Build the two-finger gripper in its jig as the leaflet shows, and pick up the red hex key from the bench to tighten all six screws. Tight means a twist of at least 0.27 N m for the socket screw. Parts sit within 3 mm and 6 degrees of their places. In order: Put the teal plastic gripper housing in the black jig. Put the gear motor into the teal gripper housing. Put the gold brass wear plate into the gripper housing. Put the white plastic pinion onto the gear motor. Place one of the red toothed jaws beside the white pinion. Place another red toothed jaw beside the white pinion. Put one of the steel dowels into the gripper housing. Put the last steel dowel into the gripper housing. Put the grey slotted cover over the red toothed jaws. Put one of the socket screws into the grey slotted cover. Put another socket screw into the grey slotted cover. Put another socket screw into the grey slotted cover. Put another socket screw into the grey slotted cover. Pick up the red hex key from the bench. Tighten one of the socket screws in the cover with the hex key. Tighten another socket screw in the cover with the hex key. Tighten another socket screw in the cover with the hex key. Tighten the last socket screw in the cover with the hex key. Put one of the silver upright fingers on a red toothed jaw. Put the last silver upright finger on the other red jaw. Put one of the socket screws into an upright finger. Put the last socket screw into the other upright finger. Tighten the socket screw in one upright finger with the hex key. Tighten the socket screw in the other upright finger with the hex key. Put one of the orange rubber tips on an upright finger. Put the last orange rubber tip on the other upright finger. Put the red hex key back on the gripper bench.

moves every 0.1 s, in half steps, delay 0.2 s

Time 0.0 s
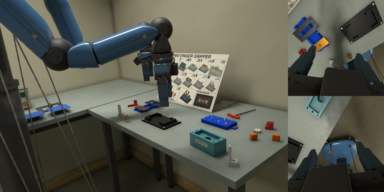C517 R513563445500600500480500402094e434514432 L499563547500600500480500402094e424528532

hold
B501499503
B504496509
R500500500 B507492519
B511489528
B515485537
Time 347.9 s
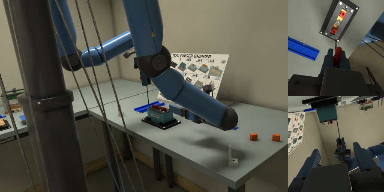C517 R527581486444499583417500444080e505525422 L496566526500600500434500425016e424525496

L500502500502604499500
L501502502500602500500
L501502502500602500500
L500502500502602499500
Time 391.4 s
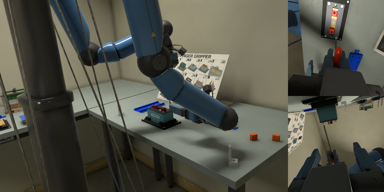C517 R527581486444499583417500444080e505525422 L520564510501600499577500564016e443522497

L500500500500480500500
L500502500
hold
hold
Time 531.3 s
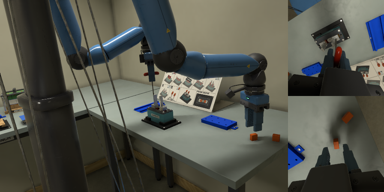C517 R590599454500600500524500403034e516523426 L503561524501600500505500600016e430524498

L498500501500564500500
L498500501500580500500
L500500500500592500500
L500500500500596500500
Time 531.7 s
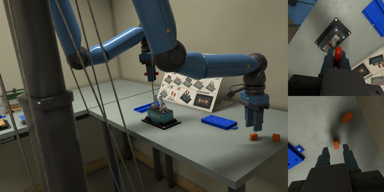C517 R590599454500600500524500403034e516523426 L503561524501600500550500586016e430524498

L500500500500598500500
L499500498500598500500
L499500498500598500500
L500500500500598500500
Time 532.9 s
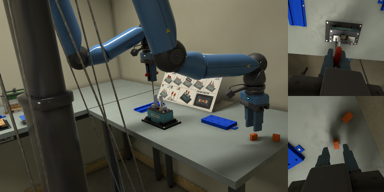C517 R590599454500600500524500403034e516523426 L503561525500600499544499410016e431524498

L500500500500596500500
L500500500500586500500
L500500500500572500500
L500500500500554500500
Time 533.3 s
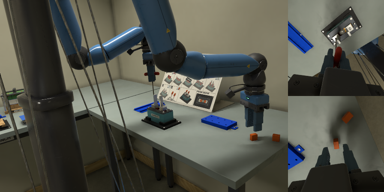C517 R590599454500600500524500403034e516523426 L503562525500600500465500406016e431524498

L500500500500536500500
L499500498500518500500
L499500498500506500500
hold
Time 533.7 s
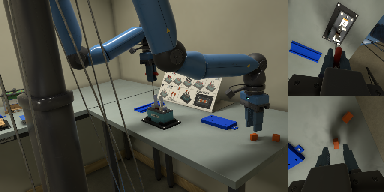C517 R590599454500600500524500403034e516523426 L503562525500600500440500420016e431524498

hold
L500500500500518500500
L500500500500538500500
L500500500500544500500
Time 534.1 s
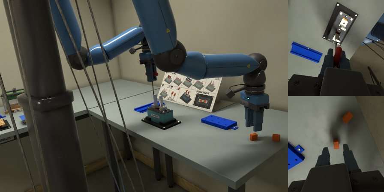C517 R590599454500600500524500403034e516523426 L503562524500600500437500422016e430524498

L497500500500542500500
L497500500498526501500
L499500498498510501500
L499500498
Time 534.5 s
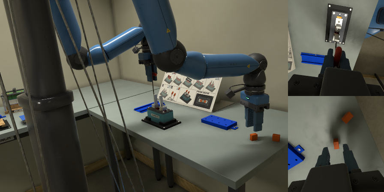C517 R590599454500600500524500403034e516523426 L503561525501600500416501445016e430524498

hold
L499500498498502501500
L499500498498514501500
L500500500500530500500
L500500500500536500500
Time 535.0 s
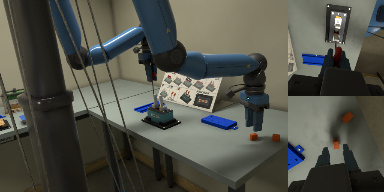C517 R590599454500600500524500403034e516523426 L503562525501600500416501446016e430524498

L499500498500534500500
L499500498500522500500
hold
hold
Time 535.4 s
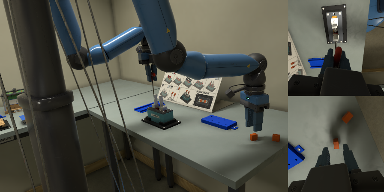C517 R590599454500600500524500403034e516523426 L503562524501600500405501468016e430524497

L500500500498510501500
L500500500498516501500
L499500498500514500500
L499500498
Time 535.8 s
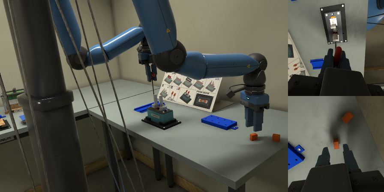C517 R590599454500600500524500403034e516523426 L503562525501600500404501473016e430524498

hold
hold
L500500500498510501500
L500500500498518501500
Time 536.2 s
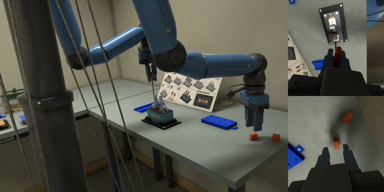C517 R590599454500600500524500403034e516523426 L503562524501600500403501476016e430524497

hold
L499500498500506500500
hold
hold
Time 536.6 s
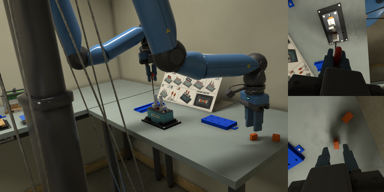C517 R590599454500600500524500403034e516523426 L503562525501600500402501482016e430524498

L500500500500512500500
L500500500500520500500
hold
L499500498
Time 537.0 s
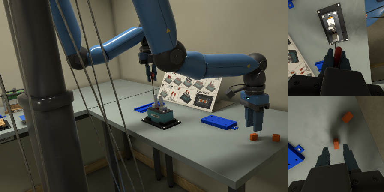C517 R590599454500600500524500403034e516523426 L503561525501600500401501486016e430524498

hold
hold
L500500500498494501500
L500500500498482501500
L500500500500488500500
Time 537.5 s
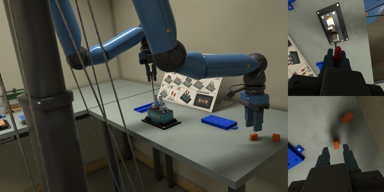C517 R590599454500600500524500403034e516523426 L503561524501600500401501486016e430524498

hold
hold
L500500500500486500500
L500500500500476500500
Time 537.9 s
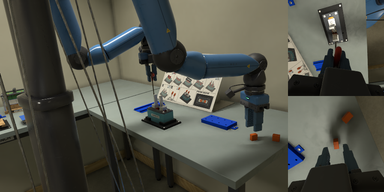C517 R590599454500600500524500403034e516523426 L503562524501600500402501478016e430524498

L498500501500482500500
hold
hold
hold
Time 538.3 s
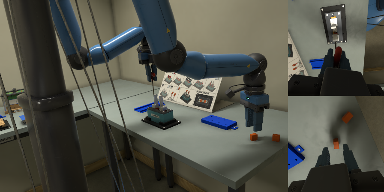C517 R590599454500600500524500403034e516523426 L503562525501600500406501467016e430524498

L500500500501496502500
L500500500501490502500
L499500498500492500500
hold
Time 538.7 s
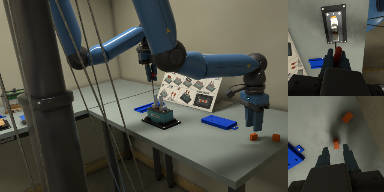C517 R590599454500600500524500403034e516523426 L503562525500600500407500464016e430524498

hold
L500500500
hold
hold
L500496500
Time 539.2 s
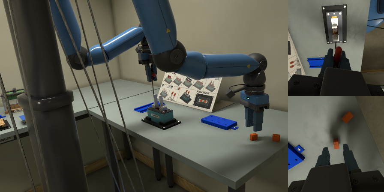C517 R590599454500600500524500403034e516523426 L503562525501600500407501462016e430524498

L500492500
L500490500
L500492500500498500500
L501494502500488500500
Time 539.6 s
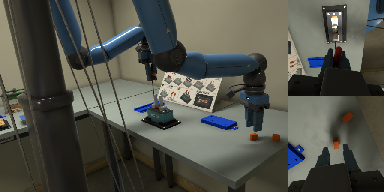C517 R590599454500600500524500403034e516523426 L503561525501600500407501462016e430524498

L503496503500474500500
L506496508500458500500
L509494511500444500500
L512494511500428500500
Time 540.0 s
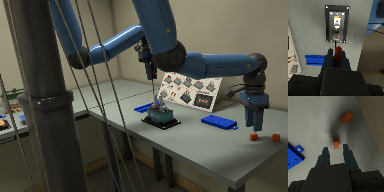C517 R590599454500600500524500403034e516523426 L503560525501600500414500449016e431524498

L513496510498418501500
L519496505498416501500
L522498498500414500500
L522500492500414500500
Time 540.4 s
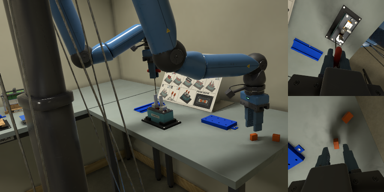C517 R590599454500600500524500403034e516523426 L507558527500600499462500407016e436523500

L522498489500414500500
L520498483500414500500
L517500480500414500500
L516500479499414498500
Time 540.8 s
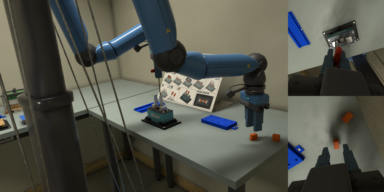C517 R590599454500600500524500403034e516523426 L511558526500600500519500402016e438522500

L518498477499414498500
L516498476500414500500
L514500476498414501500
L508498478498414501500
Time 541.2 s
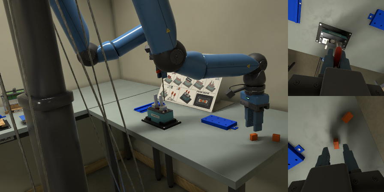C517 R590599454500600500524500403034e516523426 L515558521501600500576500435016e441522500

L502498477500414500500
L496500477500414500500
L492500478499416498500
L488500486499430498500
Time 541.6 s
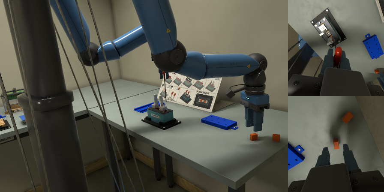C517 R590599454500600500524500403034e516523426 L516558515500600500600500495016e442522499

L485502492500446500500
L486502493500458500500
L489502496500466500500
L490502498498474501500
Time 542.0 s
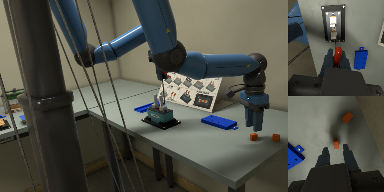C517 R590599454500600500524500403034e516523426 L514559512501600500590499543016e439523497

L493502498498482501500
hold
hold
hold
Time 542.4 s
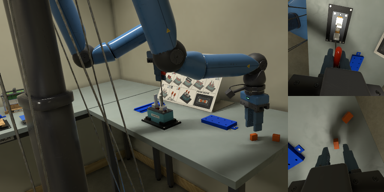C517 R590599454500600500524500403034e516523426 L512559512500600499581500558016e437523497

L501500502500498500500
L501500502500496500500
L501500502502494499500
hold
L500500500500496500500
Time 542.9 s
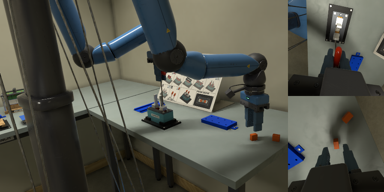C517 R590599454500600500524500403034e516523426 L512559512500600499580500560016e437523497

L500500500
L500500503500498500500
hold
L500500500
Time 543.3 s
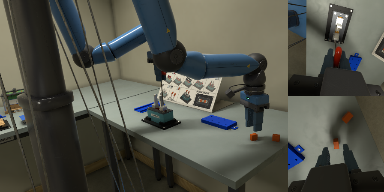C517 R590599454500600500524500403034e516523426 L513560512501600499578500562016e437523497

hold
hold
hold
L499500498
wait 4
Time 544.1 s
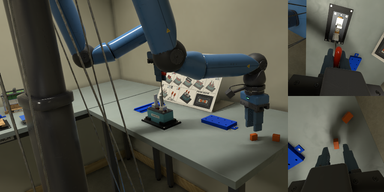C517 R590599454500600500524500403034e516523426 L512560512501600500578500562016e437523497

L497500500
L497502500
L500504500
L500504500
hold
L500502500501508502500
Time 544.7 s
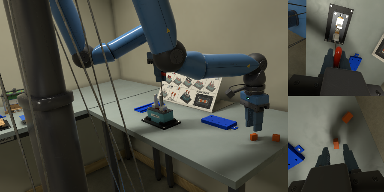C517 R590599454500600500524500403034e516523426 L512560512501600499578500562016e436523497

L500500500501518502500
L500500500500522500500
L500500500500522500500
L500500500500514500500
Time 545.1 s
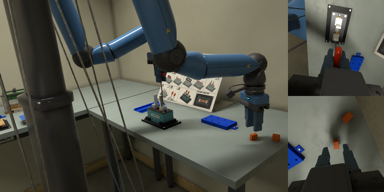C517 R590599454500600500524500403034e516523426 L512561512500600500583500555016e437523497

hold
hold
L499500498500516500500
L499500498500530500500
